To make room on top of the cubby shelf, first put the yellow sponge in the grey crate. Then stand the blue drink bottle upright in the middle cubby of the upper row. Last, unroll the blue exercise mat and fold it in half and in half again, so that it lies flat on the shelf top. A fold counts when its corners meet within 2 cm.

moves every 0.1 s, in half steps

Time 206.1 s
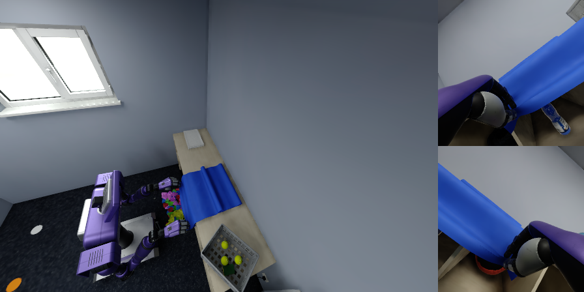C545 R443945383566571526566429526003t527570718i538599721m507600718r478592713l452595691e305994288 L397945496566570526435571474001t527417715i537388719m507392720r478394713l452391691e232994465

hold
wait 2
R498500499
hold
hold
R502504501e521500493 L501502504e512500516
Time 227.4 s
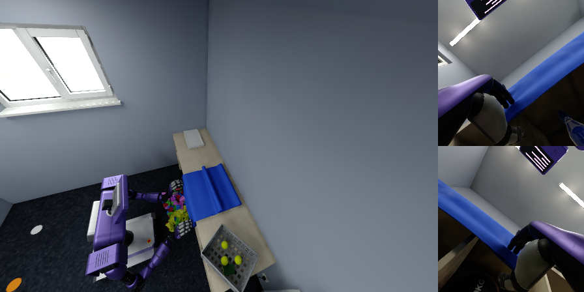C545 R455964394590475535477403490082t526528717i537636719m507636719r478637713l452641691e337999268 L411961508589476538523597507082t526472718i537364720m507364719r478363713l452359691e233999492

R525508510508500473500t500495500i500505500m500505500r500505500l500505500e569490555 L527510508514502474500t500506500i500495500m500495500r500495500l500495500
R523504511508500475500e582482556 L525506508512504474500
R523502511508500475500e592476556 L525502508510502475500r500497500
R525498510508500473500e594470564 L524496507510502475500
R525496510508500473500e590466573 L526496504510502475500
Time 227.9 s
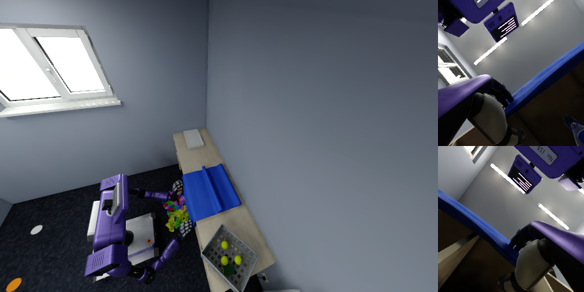C545 R460965396578445530449416479092t526523717i537641719m507641719r478642713l452646691e360999284 L415962510578446532551584519092t526477718i537359720m506359719r478358713l452354691e261999497

R521492509508500475500e570468576 L522494505511500477500
R514490505e534482547 L515492501506500490500
R505492503499502502500e505496513
Re494504499
hold
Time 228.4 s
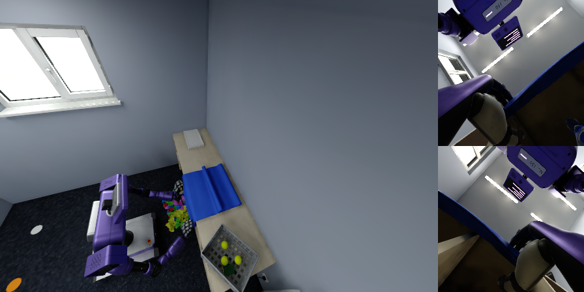C545 R463963397571434527439424475092t526523717i537641719m507641719r478642713l452646691e369996293 L418960511571436529560576524092t526478718i537359720m506359719r478358713l452354691e274999497

hold
hold
R498496500
hold
hold
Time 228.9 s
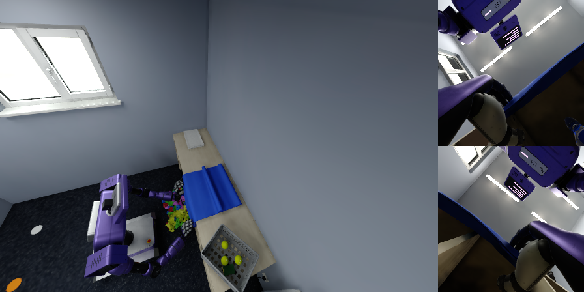C545 R463963397571436527440424476092t526523717i537641719m507641719r478642713l452646691e369997292 L418960511572437529559577523092t526478718i537359720m506359719r478358713l452354691e273999497

hold
hold
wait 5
R495492497t500504500i500497500m500497500r500497500l500497500 L493492498t500496500i500503500m501504500r500503500l500502500
R491488496t501506500i500498500m500499500r500494500l500494500 L489488497t500495500i500502500m501501500r500506500l500506500
R488486495t501514499i500494500m500497499 L486486495t501486499i500506499m500503499r500506500l500506500
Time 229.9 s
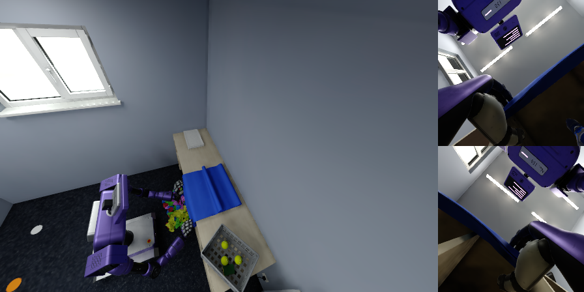C545 R462962396571436527440423476087t526526717i537639719m507640719r478639713l452643691e368997291 L417959510572437529559577523087t526475718i537361720m507361719r478361713l452357691e271999497

R491488496t500504500m500495500r500495500l500495500 L489488497t500496500i500505500m500505500r500505500
R493490496t500502500i500495500r500495500l500495500 L489488497t500497500i500505500r500505500l500503500
R493488496t499501501i500496501m500493501r500495500l500495500 L491488496t499499500i500505500m500507500r500505500l500504500
R493488498i500495500m500495500r500495500l500495500 L491488496t500497500i500505500m500505500r500505500
R493488498t500506500i500495500m500492500r500495500l500495500 L491488496t500493500i500505500m500505500r500505500l500507500
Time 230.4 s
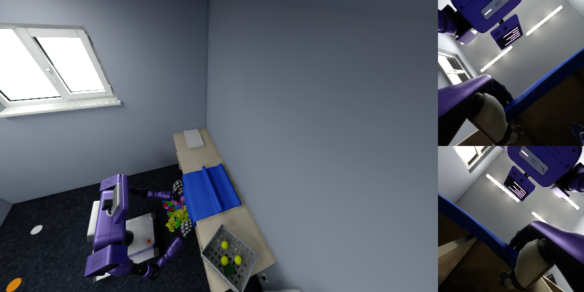C545 R460960396572436527441423476072t526534718i537632720m507632719r478631713l452634691e367997288 L415956510572437529559578523072t526467717i537369719m507369719r478369713l452364691e267999497

R493488498t500504500i500494500r500495500l500495500 L489488497t500497500i500505500m500505500r500505500l500504500
R493488498t500504500i500495500m500495500r500495500l500495500 L488488495t500494500i500505500m500505500r500505500l500507500
R493488498t500503500i500495500m500495500r500495500l500495500 L491486496t500497500i500505500m500505500r500505500
R493488496t500507500i500494500m500495500r500495500l500495500 L491488496t500493500i500505500m500505500r500505500l500507500
R491492496t500504500i500495500m500495500r500495500l500495500 L489492497t500492500i500505500m500505500r500505500
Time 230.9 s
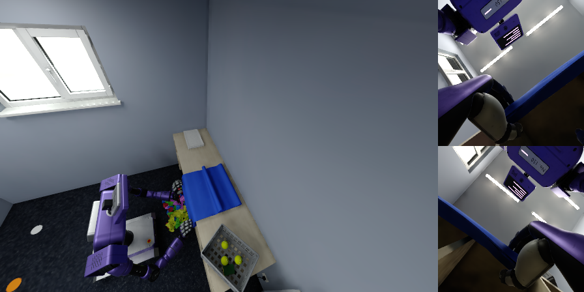C545 R458957395572436527441423476056t526540718i537623720m507622719r478623713l452626691e367998286 L412953509572437529559578523057t527460717i537377719m507377719r478377713l452373691e264999498

R489496497t500507500i500495500m500495500r500495500l500495500 L489498497t500494500i500505500m500505500r500505500l500505500
R488500495t500504500i500494500m500495500r500495500l500495500 L489500497i500505500m500505500r500505500l500505500
R488498495t500508500m500495500r500495500l500495500 L489498497t500494500i500505500m500508500r500505500l500505500
R488498495t500504500i500494500m500495500r500495500l500495500 L489498497t500497500i500505500m500505500r500505500l500505500
R489498497t500507500i500494500m500495500r500495500l500495500 L489498497t500494500i500505500m500505500r500505500l500505500
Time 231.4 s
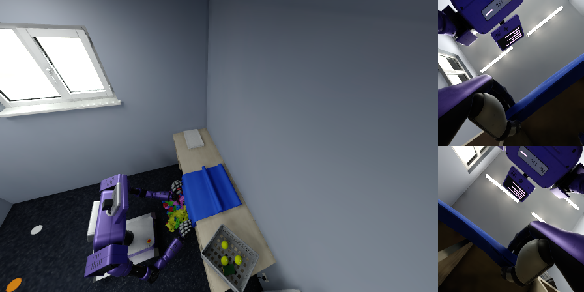C545 R456957394572436527440423476039t527550718i537615720m507615719r478615713l452618691e365998283 L410954508572437529559577523038t527450717i537385719m507387719r478385713l452381691e262999497

R491500496i500494500m500495500r500495500l500495500 L488498495i500505500m500505500r500505500l500506500
R491500496t500505500i500494500m500495500r500495500l500495500 L488498495i500505500r500505500l500506500
R488498495t500504500i500494500m500495500r500495500l500495500 L489500497t499497500i500505500m500505500r500505500l500506500
R488498495t500505500i500494500m500495500r500495500l500495500 L489500497t499496500i500505500m500505500r500505500l500506500e509498504
R489498497t499505500i500494500m500495500r500495500l500495500 L489498497i500506500m500505500r500505500l500506500
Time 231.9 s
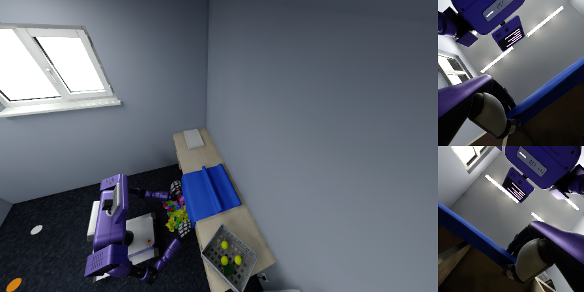C545 R453957393572436528440423476023t527557718i537605720m507607719r478607713l452610691e364999281 L407954507572437529559577523026t526445718i537392720m507393720r478393713l452391691e259999498

R491500496t499505500i500493500m500495500r500495500l500495500 L491498496t500496500i500506500m500506500r500505500l500506500
R493500498t500505500i500493499m500495500r500495500l500495500 L493500496t500496500i500507499m500506499r500505500l500506500
Rt500505500i500492499m500495500r500495500l500495500 Lt500495500i500507499m500506499r500505500l500506500
Rt500505500i500492499m500495500r500495500l500495500 Lt500495500i500507500m500506500r500505500l500506500
Rt500506500m500495500r500495500l500495500 Lt500495500r500505500l500506500
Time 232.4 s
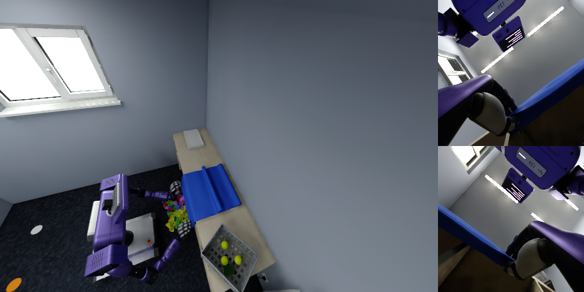C545 R452957393571436527440424476009t526563718i537597720m507599720r478599713l452602691e363999281 L406954506572437529559577523013t526439718i537400720m507401720r478402713l452401692e258999498

Rt500507499i500492499m500494499r500495500l500495500 Lt500495500i500507500m500506500r500505500l500506500
Rt500502499i499496499m500493499r500495500l500495500 Lt500494500i500508499m500507499r500505500l500506500
Rm500493499r500495500l500495500 Lt500493500i500509499m500507499r500505500
Rm500493499r500495500l500495500 Lt500497499i500509498m500508498r500505500
Rt500506499i500496499m500496499r500496500 Lt501487496i499510497m500507497r500504500
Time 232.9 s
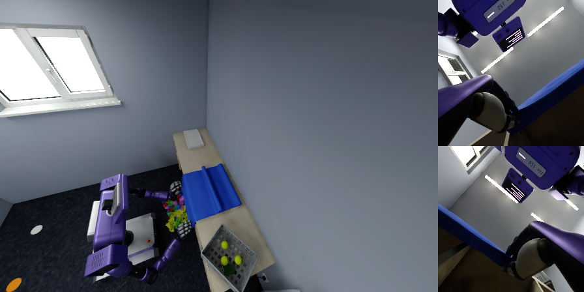C545 R452957393571435527440424476007t526561719i537596721m507594721r478591713l451594691e364999281 L406954506572436529559577523007t526438719i537406721m507405722r478409713l452408692e258999498

Rt501516496i500490497m500495497 Lt502475492i498515494m501510495
Rt502527492i499484495m501493496 Lt503464488i498520492m501512494
Rt503534488i498480493m501490495
Rm501489495
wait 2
Le515506476
Le513514454
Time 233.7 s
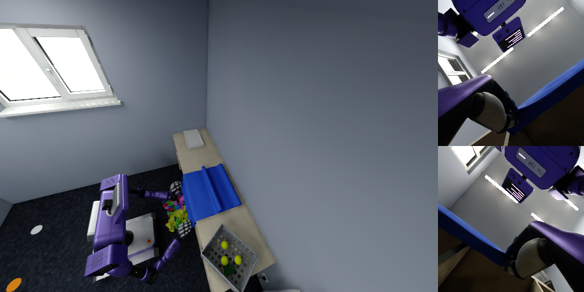C545 R452957393571435527440424476005t526563719i537595721m507594721r478589713l452592691e364999281 L406954506572436529559577523004t526436719i537406721m507406721r478412713l452408692e258999497

Le514518437
Le515522416
Le517526393
Le518530380
Le518530380
Le518530378
Le518530378
Le518530378
Le516530379
R498490499499500502500e493504506 L496490499499500502500e531542260
